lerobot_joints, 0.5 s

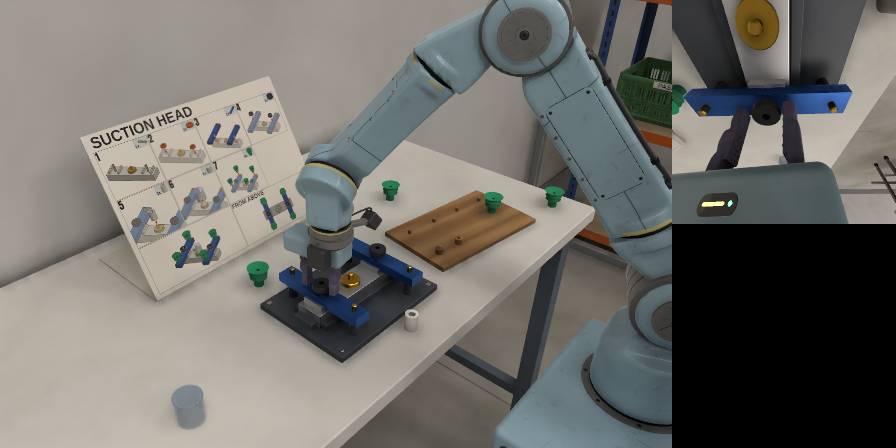R joints -23 31 4 110 -15 45 -83, 490 204 936, 0 0 -100, -99 -17 0, 40. Torso joints 519. Base. Camera -38 772 1535, 57 -63 -53, -74 -67 0
{"j1.pos": -22.8, "j2.pos": 31.3, "j3.pos": 3.6, "j4.pos": 109.9, "j5.pos": -15.1, "j6.pos": 45.2, "j7.pos": -83.1, "grip.pos": 56, "t1.pos": 518.6, "forward.pos": 0.0, "left.pos": 0.0, "turn_left.pos": 0.0}

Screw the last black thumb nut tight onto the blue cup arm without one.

{"j1.pos": -9.3, "j2.pos": 33.6, "j3.pos": 19.2, "j4.pos": 108.4, "j5.pos": -28.5, "j6.pos": 47.3, "j7.pos": -139.1, "grip.pos": 56, "t1.pos": 518.6, "forward.pos": 0.0, "left.pos": -0.1, "turn_left.pos": 0.0}
